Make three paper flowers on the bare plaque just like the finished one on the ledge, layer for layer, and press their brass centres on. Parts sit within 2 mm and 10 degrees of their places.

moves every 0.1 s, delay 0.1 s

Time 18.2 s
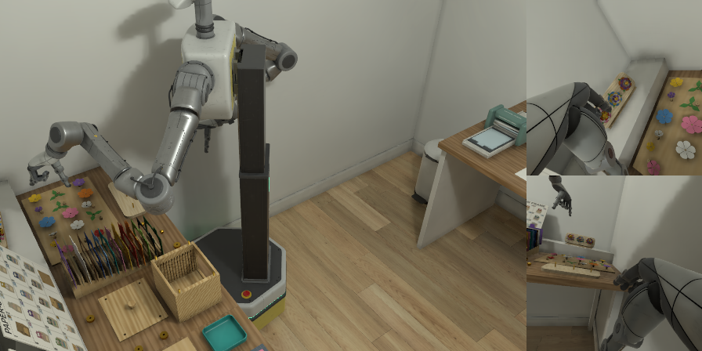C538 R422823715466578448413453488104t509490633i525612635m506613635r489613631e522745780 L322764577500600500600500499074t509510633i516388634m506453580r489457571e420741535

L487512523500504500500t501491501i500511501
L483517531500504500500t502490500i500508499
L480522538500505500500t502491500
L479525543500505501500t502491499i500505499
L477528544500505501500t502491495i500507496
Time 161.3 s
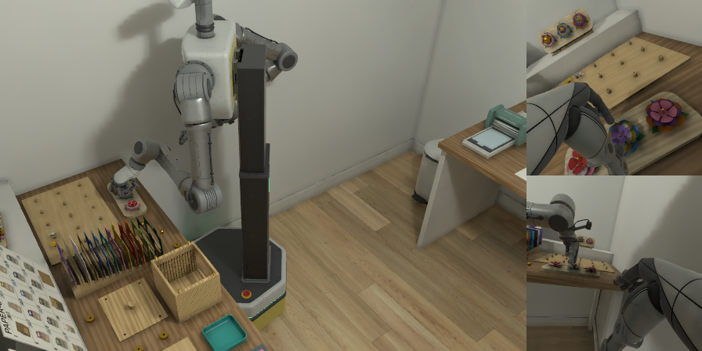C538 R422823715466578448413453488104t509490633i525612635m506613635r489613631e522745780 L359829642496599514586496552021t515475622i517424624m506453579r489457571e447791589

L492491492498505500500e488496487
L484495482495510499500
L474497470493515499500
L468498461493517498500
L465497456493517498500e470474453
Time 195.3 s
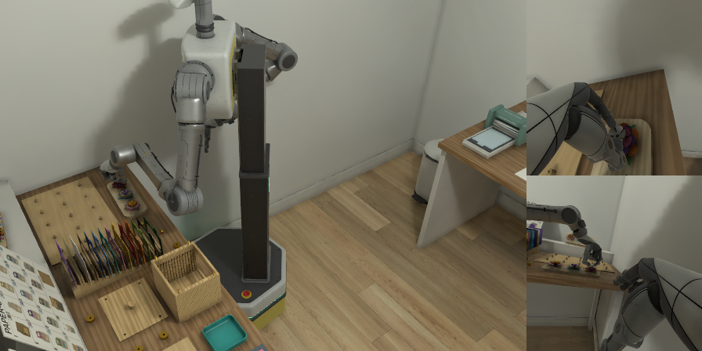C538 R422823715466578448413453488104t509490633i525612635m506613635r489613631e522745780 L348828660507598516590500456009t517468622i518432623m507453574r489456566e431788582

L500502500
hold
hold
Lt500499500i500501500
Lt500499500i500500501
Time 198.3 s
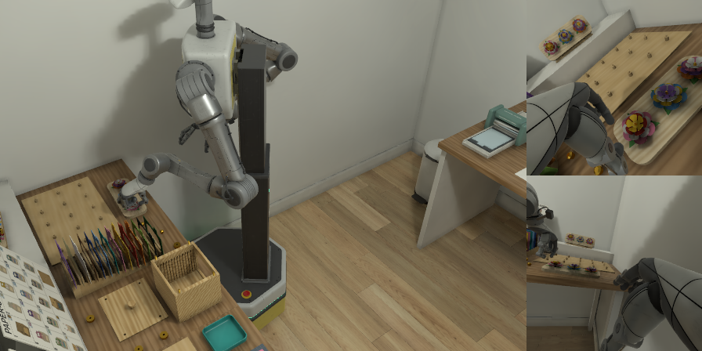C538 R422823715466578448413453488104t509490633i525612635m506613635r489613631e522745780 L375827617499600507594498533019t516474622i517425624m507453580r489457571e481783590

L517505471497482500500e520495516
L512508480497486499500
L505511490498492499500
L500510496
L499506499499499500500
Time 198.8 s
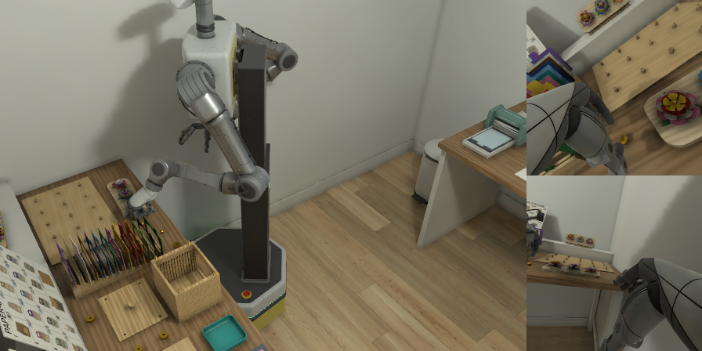C538 R422823715465578448413453488104t509490633i525612635m506613635r489613631e522745780 L383830604498600503582500557019t516474622i517425624m507453580r489457571e490781597

L499502500
hold
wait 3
L499500500
L498500500
hold
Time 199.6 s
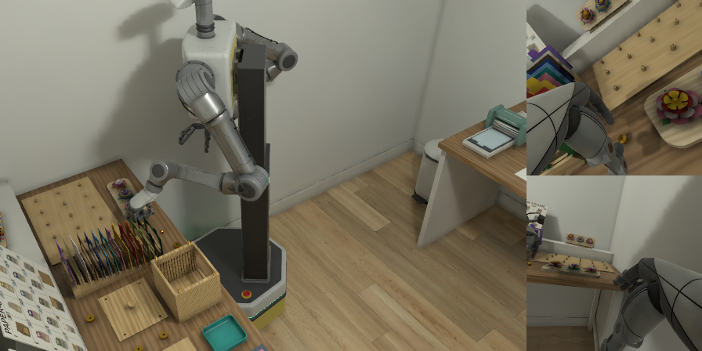C538 R422823715466578448413453488104t509490633i525612635m506613635r489613631e522745780 L383831604498600502582500557019t516474622i517425624m507453580r489457571e490781597

hold
hold
L501506499t500497500i500503500
L501512499t500498500
L501515499t500497499i500503499m500500497r500499497
L501513499t500498500i500502500m499500500r499500500
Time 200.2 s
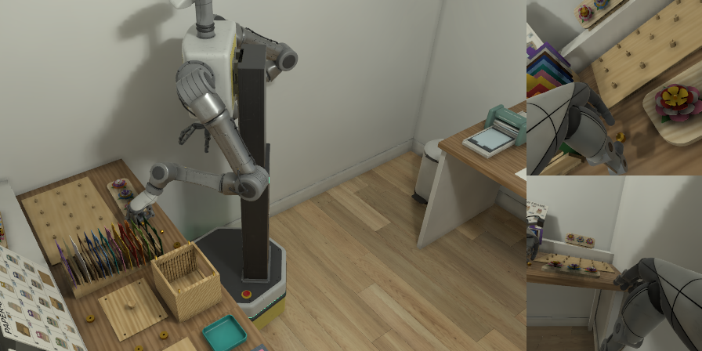C538 R422823715466578448413453488104t509490633i525612635m506613635r489613631e522745780 L383834604498600502582500557016t516472622i517427624m507453580r489457571e490781598

L501509499t500498500i500502500r499500500
Lt500500501i500500501m500500502r500500502
hold
hold
Lt500496500i500504500
Lt501494500i501506500
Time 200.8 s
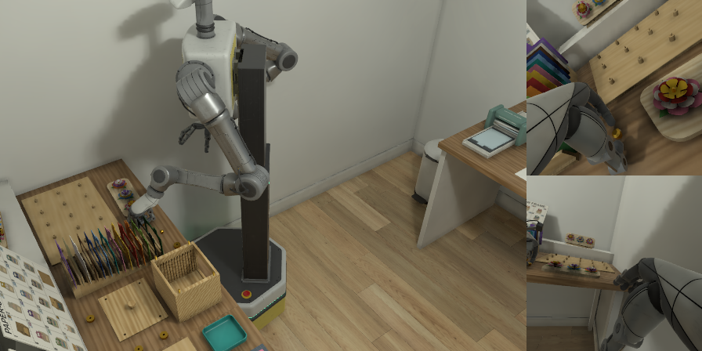C538 R422823715466578448413453488104t509490633i525612635m506613635r489613631e522745780 L383837604498600502582500557014t516471623i518428624m507453580r489456571e490781598

hold
Lt501494500i501506500
Lt501494500i500506500
Lt501495500i500506500
Lt500498499i500502499
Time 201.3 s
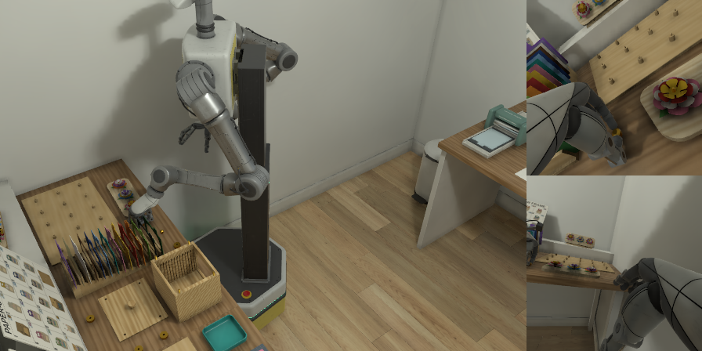C538 R422823715466578448413453488104t509490633i525612635m506613635r489613631e522745780 L383837604498600502582500557003t517463623i518436625m507453580r489456571e490781598

Lt500497498i501504497m500500498r500500498
L499499500m500500497r500500497
L499497500t501495499i501505498m500500496r500500497
L499494500i500504499m500500497r500500497
L500492500
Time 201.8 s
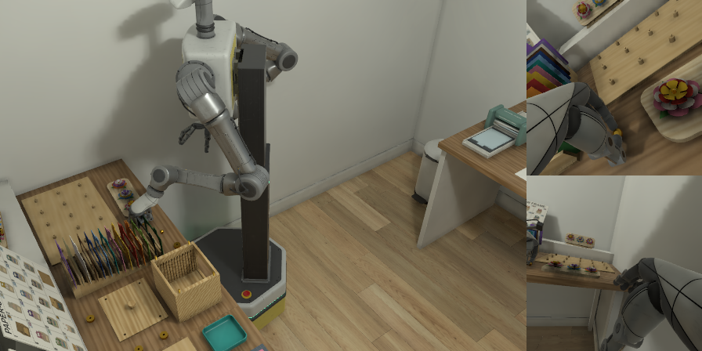C538 R422823715466578448413453488104t509490633i525612635m506613635r489613631e522745780 L383836604498600502582500557000t518462622i519438623m507453577r489456568e490781598

L500492500t500496499m500500498r500499498
hold
L499498499
hold
hold
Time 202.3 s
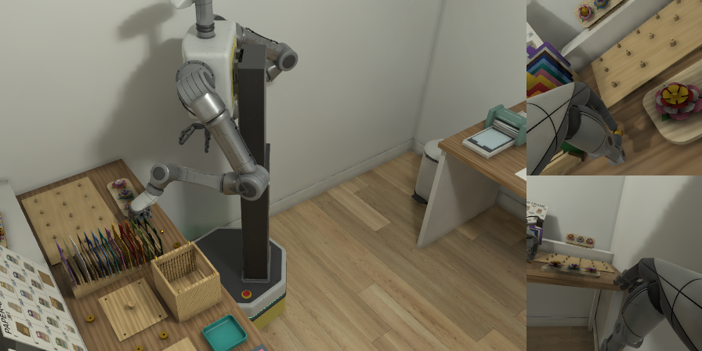C538 R422823715466578448413453488104t509490633i525612635m506613635r489613631e522745780 L383834604498600502582500557000t518461623i519438624m507453574r489455566e490781598

L499493501500502500500e500498492
L498484503500505501500
L494475510500509502500
L489471518500513502500
L481475531500515503500
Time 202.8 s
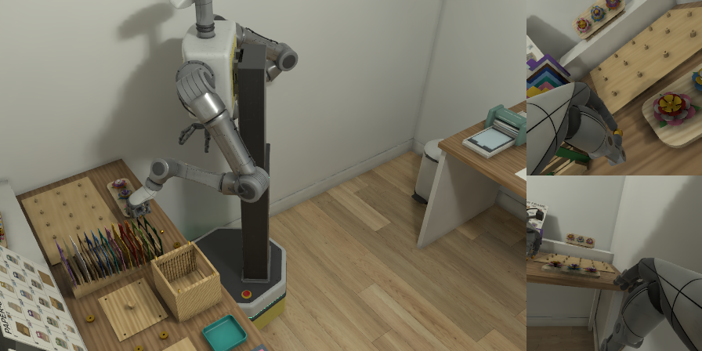C538 R422823715466578448413453488104t509490633i525612635m506613635r489613631e522745780 L382827606496600502587502550000t518462623i519438624m507453574r489455566e490780594

L475482540500516503500e471513495
L471491546500516503500e465517500
L469496547500515503500e462517504
L470500547501515503500
L473503545501516503500
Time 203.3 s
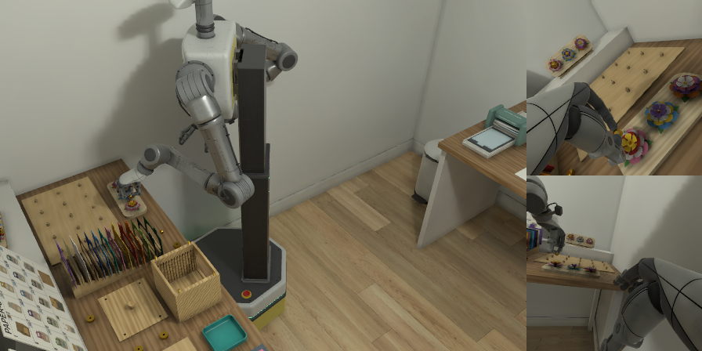C538 R422823715466578448413453488104t509490633i525612635m506613635r489613631e522745780 L368820627492600503597507525000t518462623i519438624m507453574r489455566e475787593

L478505538501515503500
L482506529500513503500
L490509517500508502500
L496512507501504501500
L500509501
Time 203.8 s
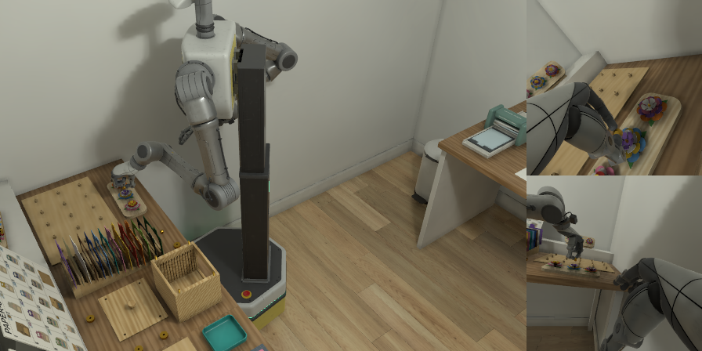C538 R422823715466578448413453488104t509490633i525612635m506613635r489613631e522745780 L359823643489599504599511504000t518462623i519438624m507453574r489455566e462791595

hold
hold
hold
L500502499
L500504499
L500506499
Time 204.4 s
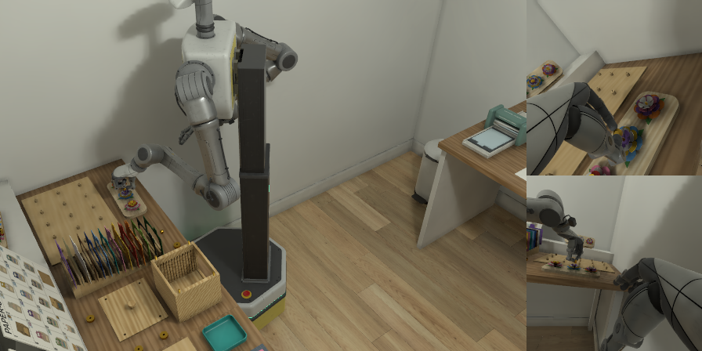C538 R422823715466578448413453488104t509490633i525612635m506613635r489613631e522745780 L359825643489599505599511503000t518462623i519438624m507453574r489455566e463791594

L500506500t499496498i500502499r500500499
L500504500
hold
hold
hold
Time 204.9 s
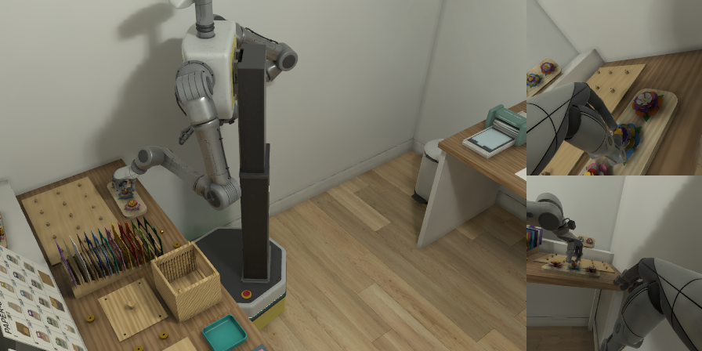C538 R422823715466578448413453488104t509490633i525612635m506613635r489613631e522745780 L359828643489599505599511503000t518461622i519437624m507453574r489455565e464791595

hold
Lt499497499
Lt499497499
Lt499497499
L500501499t499496499
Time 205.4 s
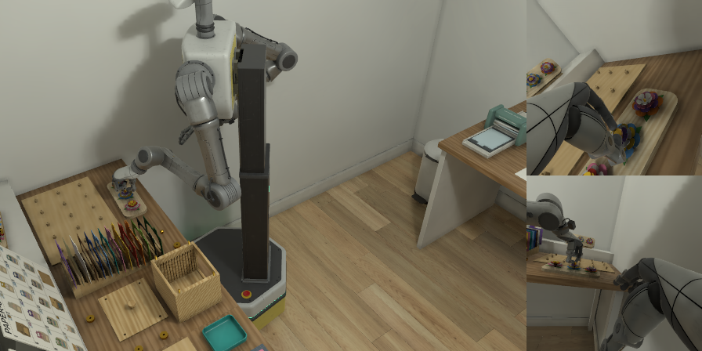C538 R422823715466578448413453488104t509490633i525612635m506613635r489613631e522745780 L359828642489599505599511503000t518461622i519437624m507453574r489455565e464791595

Lt499496499
Lt499497499
L500501500t499497499
L500503500t499497499e498500498
L500504499t499497499
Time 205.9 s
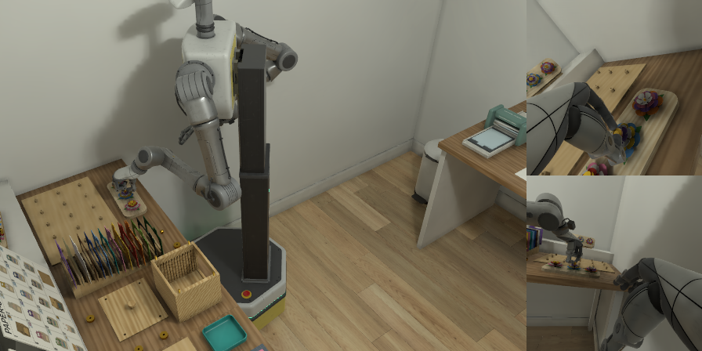C538 R422823715466578448413453488104t509490633i525612635m506613635r489613631e522745780 L360828642489599505599511503000t518461622i519437623m507453574r489455565e464791594

L500505498t499497499
L500505498t499497499
Lt499497499
Lt499496499
L499501500t499497499
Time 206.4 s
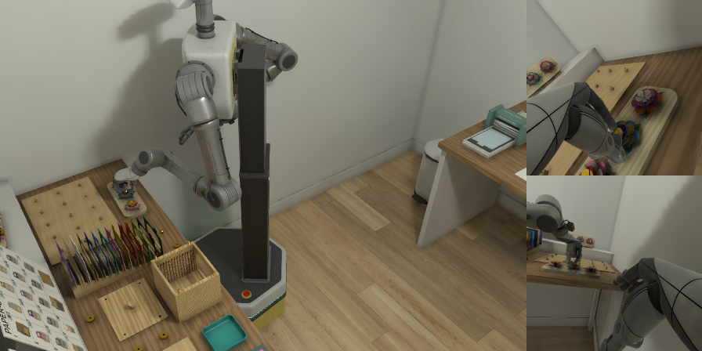C538 R422823715466578448413453488104t509490633i525612635m506613635r489613631e522745780 L360829642489599505599511503000t518461622i519437623m507453574r489455565e464790594

Lt499497499
Lt499497499
Lt499497499
Lt499497499
L499500500t499497499
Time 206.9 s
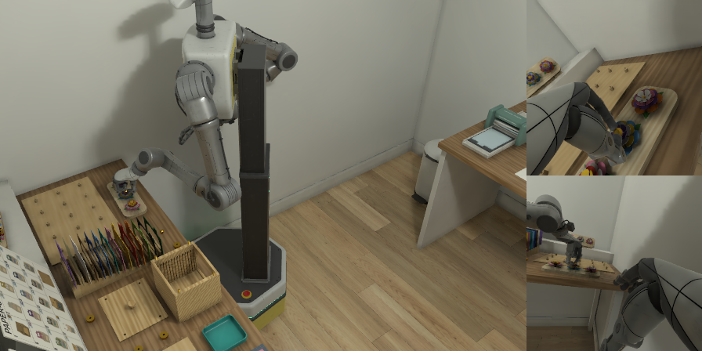C538 R422823715466578448413453488104t509490633i525612635m506613635r489613631e522745780 L360829642489599505599511503000t518462622i519437623m507453574r489455565e464790594

L500498500t499496499
L500496501t499496499
L499496501t499496499
L499496500t499497499
Lt499497499
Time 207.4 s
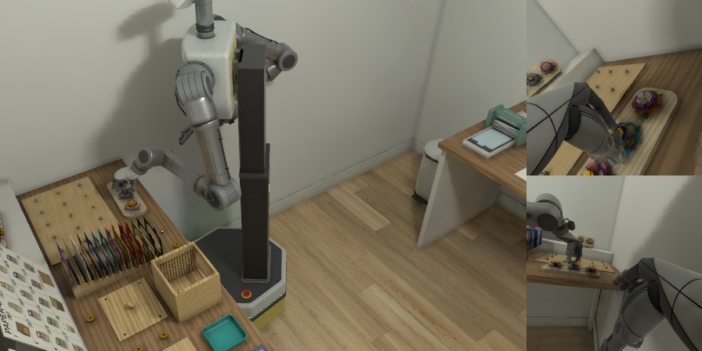C538 R422823715466578448413453488104t509490633i525612635m506613635r489613631e522745780 L360828642489599505599511503000t518461622i519437624m507453574r489455565e464791594

Lt499497499
Lt499497499
Lt499497499
Lt499497499
L500498500t499497499
L500496500t499497499
L499494500t499497499
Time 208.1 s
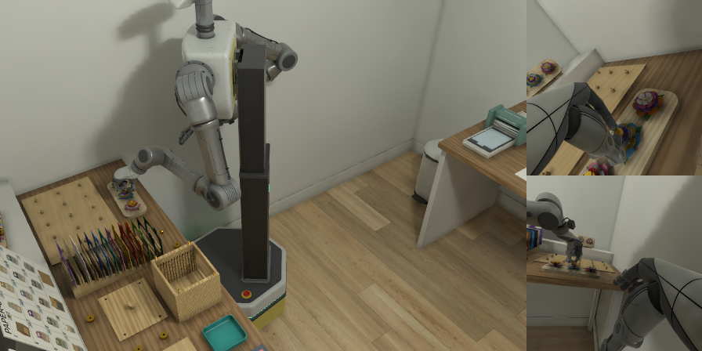C538 R422823715466578448413453488104t509490633i525612635m506613635r489613631e522745780 L360827642489599505599511503000t518461622i519437624m507453574r489455565e463791594

L499494500t499497499
L500495500t499497499
L501497500t499497499
Lt499497499
Lt499497499
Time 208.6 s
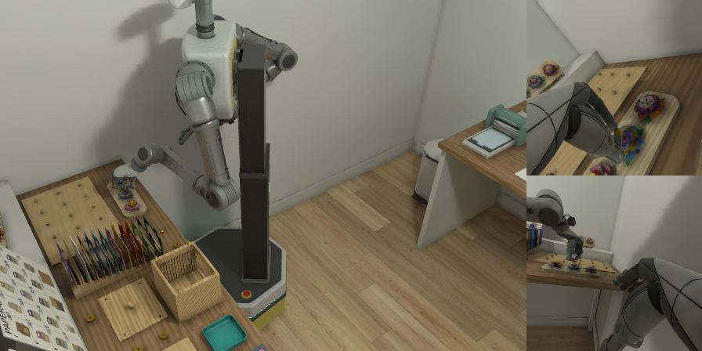C538 R422823715466578448413453488104t509490633i525612635m506613635r489613631e522745780 L360825642489599505599511503000t518461622i519437624m507453574r489455565e463791594

Lt499497499
Lt499497499
L499500499501500496500t499497499
L497501498502499490500t499497499
L496502498503500486500t499497499
L495502498503500483500t499497499
L496501498503500484500t499497499
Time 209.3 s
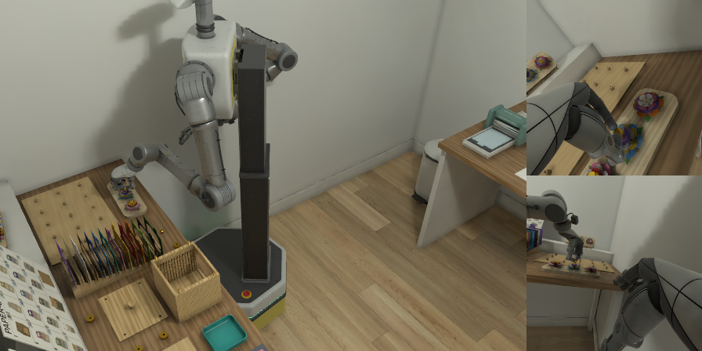C538 R422823715466578448413453488104t509490633i525612635m506613635r489613631e522745780 L359825642500600508600500504000t518461622i519437624m507453574r489455565e457792594

L497501499503500486500t499497499
L499501499502500490500t499497499
Lt499497499
Lt499497499
L500499500t499497499
